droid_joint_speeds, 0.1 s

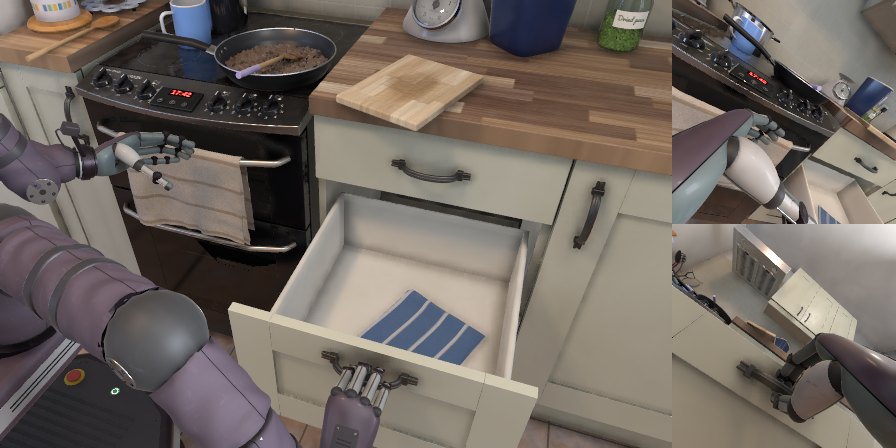R joints 110 55 11 73 84 110 -146, 174 -683 675, 94 -1 -33, 33 1 94, 0, tips 15 34 139, 22 46 141, 5 43 139, -13 50 137, -28 46 119. L joints -84 46 -23 135 30 -54 74, 414 -236 823, 25 -91 -33, -96 -27 -1, 114, tips 15 24 137, 21 -109 141, 4 -109 140, -13 -110 136, -28 -111 118. Torso joints 329. Camera -300 -817 1391, 72 26 -64, 34 -94 0

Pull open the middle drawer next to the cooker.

[0.00, 0.00, 0.00, 0.00, 0.00, 0.00, 0.00, 0.79, 0.000, -0.052, 0.000, 0.000, 0.067, -0.006, -0.005, 0.075, 0.004, 0.001, 0.061, -0.006, 0.004, 0.086, 0.001, 0.00, 0.00, 0.00, 0.00, 0.00, 0.00, 0.00, 0.00, 0.000, 0.000, 0.000, 0.000, 0.000, 0.000, 0.000, 0.000, 0.000, 0.000, 0.000, 0.000, 0.000, 0.000, 0.000, 0.000]
